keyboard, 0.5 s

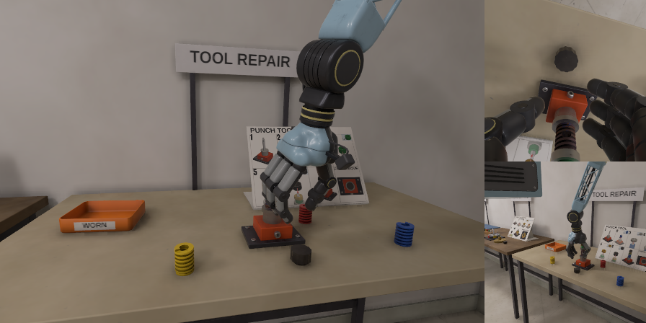R 118 183 513, -10 97 22, -93 -1 -37, 60, tips 0 -40 176, 30 36 178, 0 43 178, -30 37 178. Camera 1124, 0 18 98, 100 -1 0

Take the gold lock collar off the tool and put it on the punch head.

> a16 r65 w24 i13 e1 j6 x3 middle 0 -4 0 ring 0 1 0
